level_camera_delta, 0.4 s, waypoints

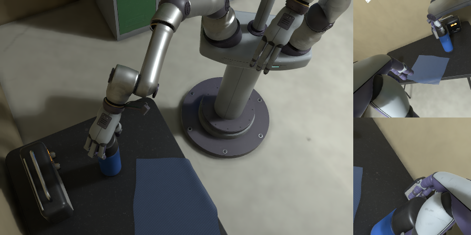R -138 1161 483, -1 100 0, -53 -1 -85, 73, tips 17 5 137, 26 93 138, 5 97 138, -15 89 134. L 334 943 711, 0 100 0, 55 0 83, 106, tips 17 12 136, 28 -115 137, 5 -116 138, -18 -116 134. Camera 2137, 6 89 45, 100 -7 0

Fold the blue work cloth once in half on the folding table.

R500500500500500500489t500506500i500495500m500500500r500502500
